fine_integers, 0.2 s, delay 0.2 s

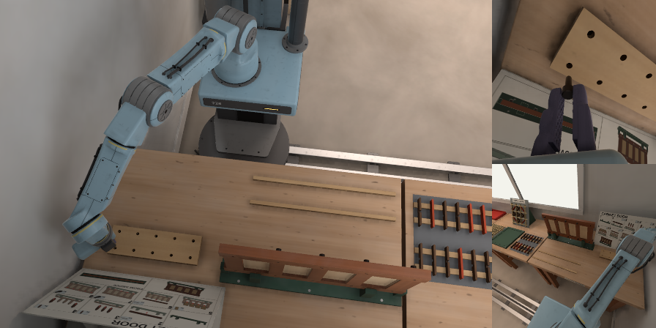R 689 -263 83, -2 1 -100, -71 70 1, 11. Base. Camera 940 180 1287, -40 -8 -91, -14 99 -2
68870,-26320,8253,12055,-28881,-172,1121,0,0,0

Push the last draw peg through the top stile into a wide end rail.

68265,-22250,10086,13648,-29521,1940,0,1,19,-1
